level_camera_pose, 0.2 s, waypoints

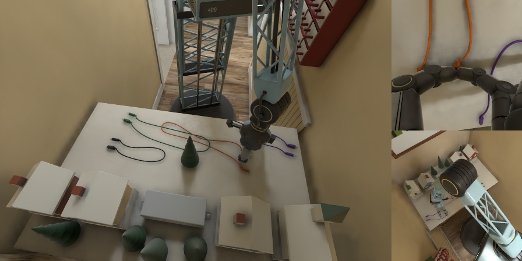R 215 656 331, 0 100 0, 45 0 89, 0, tips 0 -12 157, 30 123 159, 0 8 160, -30 119 162. Base. Camera 676, 2 84 54, 100 -2 0
R554664333500600500545500589000t500500500i500500500m500500500r500500500 B500500500

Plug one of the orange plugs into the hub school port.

R553665332501600500545499589000t500501500m500498500r500503497
